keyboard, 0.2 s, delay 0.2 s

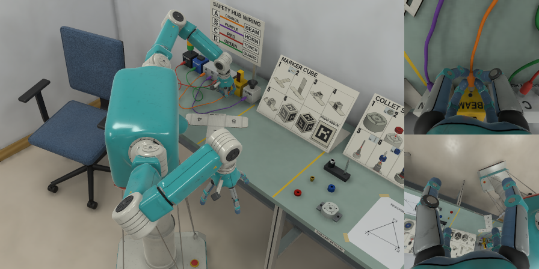R 65 989 827, 4 99 13, -46 -10 88, 126, tips 0 -73 123, 72 0 123, 0 72 123, -72 0 123. L 123 1364 1782, 12 99 12, -99 12 2, 15, tips 0 12 122, 14 0 122, 0 -17 122, -14 0 122. Base. Camera 1403, 0 68 73, 100 0 0

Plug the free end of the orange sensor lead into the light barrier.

L> d7 f2 w6 x15
